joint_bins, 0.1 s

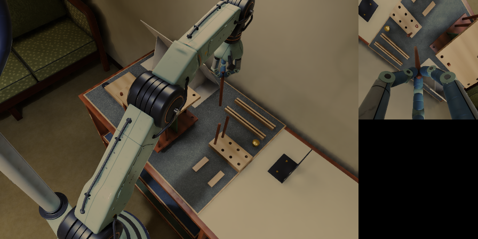R joints -11 40 45 -1 91 -95, 617 113 1208, 0 0 -100, -26 96 0, 7, tips 0 -10 146, 10 6 148, -10 6 148. Torso joints 322. Base. Camera 62 -248 1876, 38 40 -83, 73 -69 0

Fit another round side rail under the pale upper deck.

122 124 129 128 131 134 0 128 128 128 128 128 128 128 128 128 128 128 128 128
